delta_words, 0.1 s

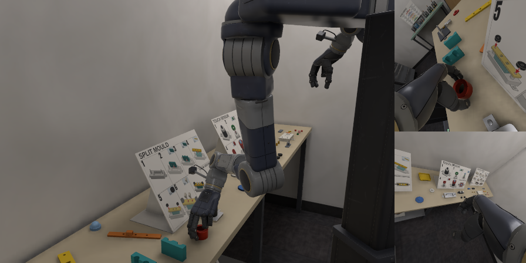R 468 95 1155, 0 100 0, -28 0 96, 52, tips 15 13 124, 24 80 126, 6 80 125, -10 40 66, -21 39 59. L 8 559 905, 0 100 0, 53 0 85, 60, tips 15 -9 125, 24 -83 126, 6 -84 126, -10 -42 58, -22 -41 52. Base. Camera 580, 0 23 97, 100 0 0

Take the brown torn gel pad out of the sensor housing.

R right 0 tipaway 0 close 1t500500500i500500500m500500500r500500500l500500500 L right 0 open 1t500501500i499499500m500499500r500501506l501501505 B500500500
